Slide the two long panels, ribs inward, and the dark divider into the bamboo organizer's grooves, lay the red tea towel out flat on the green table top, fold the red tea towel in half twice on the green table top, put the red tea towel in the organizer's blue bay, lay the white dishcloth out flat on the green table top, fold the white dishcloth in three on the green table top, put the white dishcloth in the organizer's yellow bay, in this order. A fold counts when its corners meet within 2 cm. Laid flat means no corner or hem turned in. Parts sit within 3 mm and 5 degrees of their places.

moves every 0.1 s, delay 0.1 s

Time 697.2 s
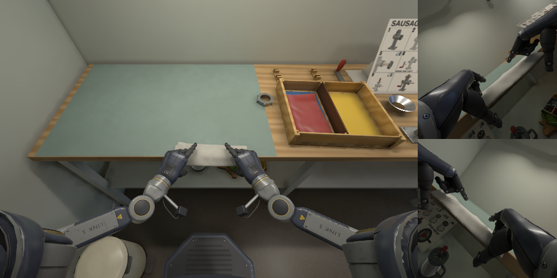C555 R519640328468571563468429563069t515489623i515603625m506544574r490540566l478539559e607602238 L479640327532571563467571437070t515511623i515397625m506456574r490460566l479461560e388602243 E500555

R500498508 L500500509
R500499508t500502501i501500500 L501500508t500498501i500502501
R501497505 L500497505i500501500
R501493501t500503501i500499501 L499493501t500496501i500503501
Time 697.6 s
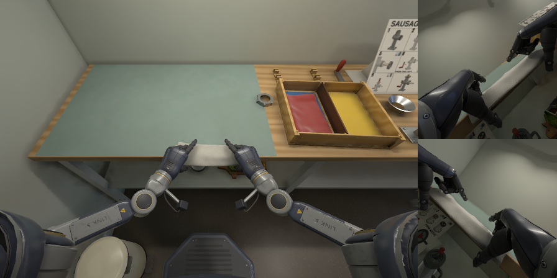C555 R519640332468571563468429563066t515491624i516601625m506544574r490540566l478539559e606603240 L479640331532571563467571437067t516509624i515399625m506456574r490460566l479461560e388604245 E500555

R501491498t500507502i499494502m500500499r500500499 L499491499t499493502i500507502r500500499
R501491497t500505500i499497500m500500501r500501500 L499490498t499495500i500506500r499500500
R501491498i500496500m500500501r500501500 L499490497t500496500i500502500r500500501
R501491498t500505499i500494499r500500501 L498491497t500494499i500503499r500500501
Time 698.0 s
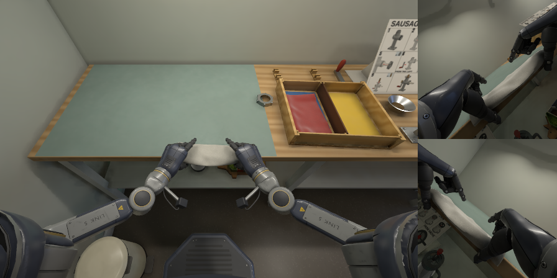C555 R519637332468571563467429563058t515497625i515596626m506544574r490541566l478539559e607601240 L479636331532571563467571437057t515503625i515405626m506456574r490460566l479461560e387602245 E500555

R502491498t500502500i500499500m500500499 L498491498t500499500i500501500
R503492498t500510501i500491501m500500497r500500498l501500499 L497492498t500492501i500510501m500500498r500500498l500500498
R503493497t500504500i500496500m500500499r500500499l501500501 L497493497t500497500i500502500m500500501r500500499l500501500
R503494496t500510499i500491499m500500501 L497494496t500491499i500509499m500500501l500500501
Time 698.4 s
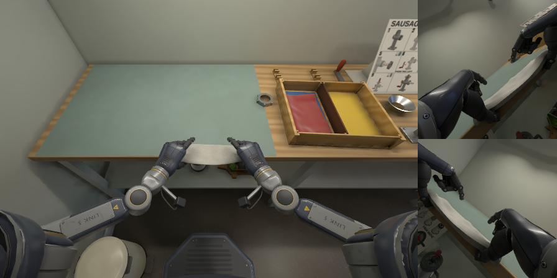C555 R520633331468571563468429563048t515503625i515590626m506544573r490541565l479539559e609599239 L478633330532571563467571437049t515498625i515410626m506456573r490460566l479461559e385600244 E500555

R502495497t500508499i500493499r500500501l500500501 L499495497t500493499i500506499r500500501l500500501
R501497498t500510500i500492500 L499497498t500491500i500509500
Rt500508500i501491500m500500499r500500499l500500499 Li500505500m500500499
Rt500502500i500497500m500499500r500499500l500500499 Lt501484498i501516498m500500497r500500498l500500498
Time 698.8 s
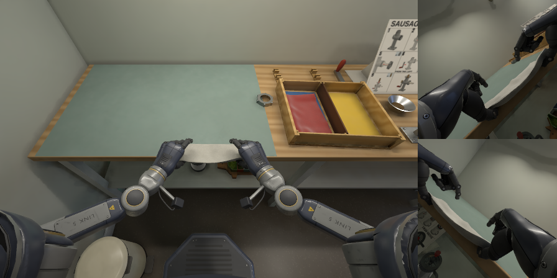C555 R521631330468571563467429563033t515513624i515580626m506544574r490540566l479539560e609598238 L477631330532571563467571437036t515488625i515419626m506456574r490460566l479461560e385599244 E500555

Rt500506499i500492499m500500499r500500499 Lt500498500i500502500m499500500r500499500l501500500
Rt500499500i500502500m500500501r500500501l500500501 Lt500496499i500507499m500500501r500499500
Rt500499500 Lt499505501i499494501r500500501l500500501
R500499499 L500499499
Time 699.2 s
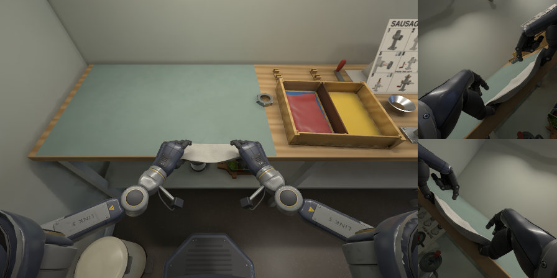C555 R521632330468571563467429563029t515516624i515577625m506543574r490540566l479539560e609598238 L477631330532571563467571437025t515482624i515427625m506456574r490459566l479461560e385599244 E500555

hold
hold
hold
hold
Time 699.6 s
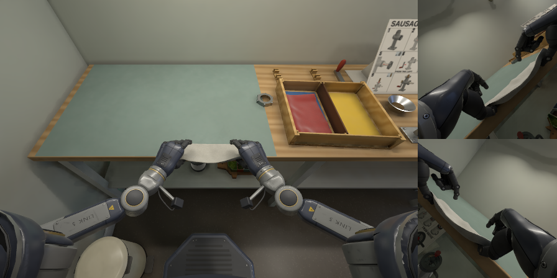C555 R521631330468571563467429563031t515515624i515578625m506543575r490540566l479539560e609598238 L477631330532571563467571437030t515484625i515422626m506456574r490460566l479461560e385599244 E500555

hold
R500500498t500502500i500498500 L500500498t500498500i500502500
R500501498t500505500i500495500m500500499r500500499l500500499 L499501497t500494500i500505500
R501502497t500503500i500497500r500500499 L499501497t501493499i501505499
R502502496t500504500i500495500r499500500 L499502497t501485497i502513497m500500497r500500497l500500498
R502502496t500504500i500495500r500500501 L499503497t500495500i500506500m499500500r499500500l501500500
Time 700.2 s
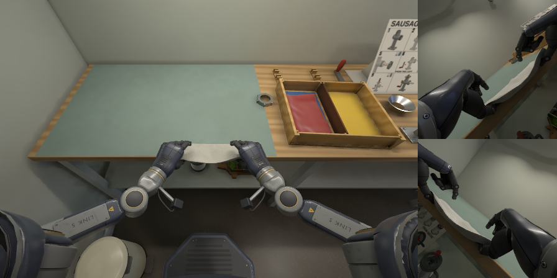C555 R521632329468571563467429563026t515518624i515575625m506543574r490540565l479539559e610598237 L477632329532571563467571437022t515478624i515427625m506456574r490460566l479461560e385599243 E500555

R502502497t500508500i500491500 L498502497i499506501m500500501r500500501
R502502497t500509500i500495500e503497502 L498502497t499501501i499500501m500500502l500500501
R501502497t500511500i500495500e504495506 L499503496t500497500i500505500
R500502497i500495500 L499503496t500495500i500505500
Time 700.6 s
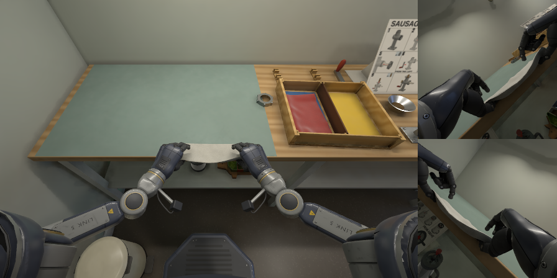C555 R522633328468571563468429563011t515529624i516567626m506543574r490540566l479539559e611597238 L476633328532571563467571437013t515473624i515434625m506456574r490460566l479461560e384599242 E500555

R501503497t500503500i500495500 L498502497t500495500
R502502497t500497500i500494500 L498502497t500496500i501505500
R501502497i500494500 L499502497t500496500i501505500
Ri500494500 L499501498t500496500i501505500
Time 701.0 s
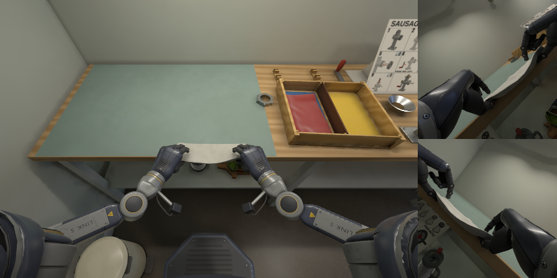C555 R522634327468571563467429563007t515530624i516561626m506543574r490540566l479539559e611596238 L476634327532571563467571437005t515468624i516440626m506456574r490460566l479461560e384598241 E500555

R501501498i501494500 Lt500496500i500505500
Ri501494500 L500500499t499496500i500505500
R500500499i501494499 Lt500496500i501506500
Ri501493499 Lt500495500i501506499
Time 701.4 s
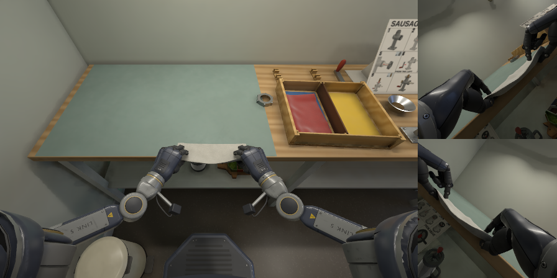C555 R523635327468571563468429563006t515528624i516554626m506543574r490540566l479539559e611596238 L475634326532571563467571437000t515464624i516445626m506456574r490460566l479461560e384598241 E500555

Rt500504500i500496499 Lt500495500i501506499
Rt501516496i502487495m500500499r500500498l500500499 Lt500494499i501506498
R500499499t503528490i505475487m500500497r500500497l501500497 Lt500492499
Rt504533486i507469482r500500497 Lt501488496i502510496m500500499r500500499
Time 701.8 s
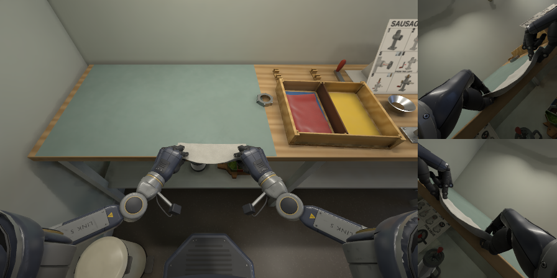C555 R523635327468571563468429563000t515532624i517548625m506543573r490540565l479539559e611596238 L475634326532571563467571437000t515463626i517448626m506456574r490460566l479461560e384598241 E500555

Rt503532486m500500497r500500497l501501497 Lt502474490i504523490m500500497r500500497l501500498
Rt503532486m500500497r500500497 Lt504463482i506533481
Rt504533486i507469481m500500497r500500497l500500498 Lt504461481i506534480m500500497r500500497l501500497
Rm500500497r500500497l500500498 Lm500500497r500500497
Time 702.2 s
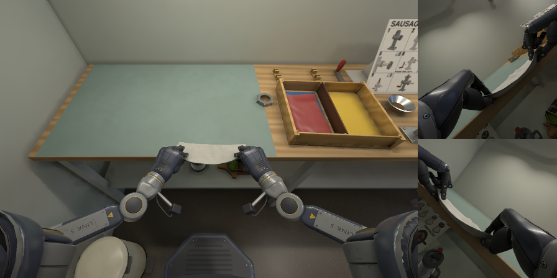C555 R523634327468571563468429563000t515533624i517548624m506544569r490540562l479540555e611596238 L475634327532571563467571437000t515463626i517449626m506456572r490460564l479461558e384598241 E500555

Rt504534485m500500497l500500498 Lm500500497r500500497l501500497
Rm500500497r500501497l500501498 Lm500500497r500500497
Rm500500497l500501498 Lm500500497r500500497l500500498
R500500500 L500498499m500500497l500500498
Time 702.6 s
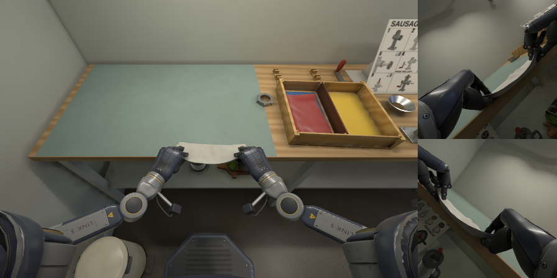C555 R522634327468571563468429563000t515533624i517548625m506544565r490541558l479541552e611596238 L476634327532571563467571437000t515462625i517449626m506456567r490460560l479461554e384598241 E500555

R500499500499500500500m500501498r500501499l500501499 L500497500m500500497r500499497l500499498
R500497501498501499500 L500495502499499500500m500500497
R500494502498501499500m500501499r499501499 L500493503498499501500m500499498l500499499
R500491503498501499500r499501499 L500492503497499501500m500499498r499499499l500499499
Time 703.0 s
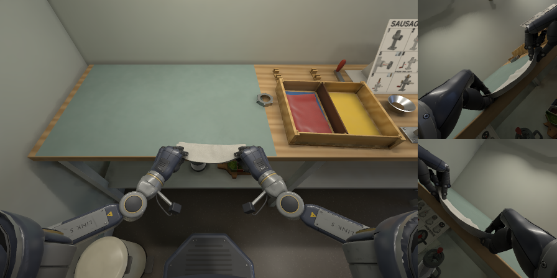C555 R522633328469572562468431564000t515534624i517548625m506545563r490542557l478542551e611596238 L476633327531572562468570436000t515462625i517449626m506456564r491459557l479460552e384598242 E500555

R500490503497501498500 L500491503497499502500
R500490504497501498500r500501499 L500490504497499502500r499499499l500499499
R500490505497501498500 L500489505496499502500r500498499
R500489507495502498500 L500488507494498503500
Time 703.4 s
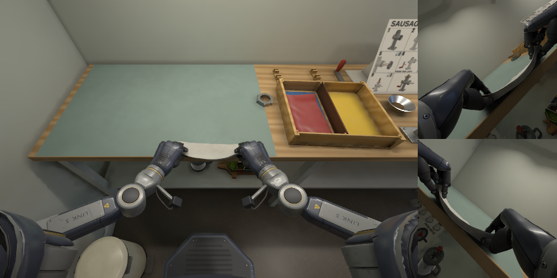C555 R523629330471575559467434568000t515534624i517548625m506545563r490542556l478542551e613593245 L475629329528576559467566432000t515462625i517449626m506455563r490458556l478459551e382595249 E500555

R500487508494503497500 L500487508492497504500
R500487508494503497500 L500487509491497504500
R499487508494503498500 L500487509491497504500
R499487510494503498500 L501487509492497503500
